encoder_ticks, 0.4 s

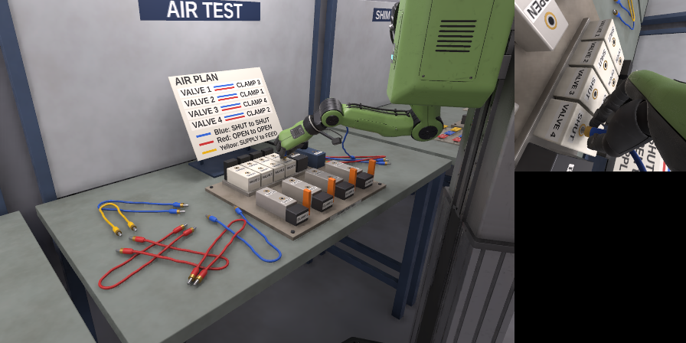R joints -23 27 128 -57 -33, 398 -309 952, 34 -63 -70, 80 58 -13, 0, tips 16 37 125, 23 61 128, 6 33 90, -10 39 105. Torso joints 830. Base. Camera 217 802 1361, 22 -89 -39, -97 -25 0
1790,2354,3502,1395,1674,0,16,37,125,23,61,128,6,33,90,-10,39,105,830,0,0,2048

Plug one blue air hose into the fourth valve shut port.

1790,2358,3498,1398,1677,12,24,21,124,19,69,128,6,33,91,-10,42,110,830,0,0,2048
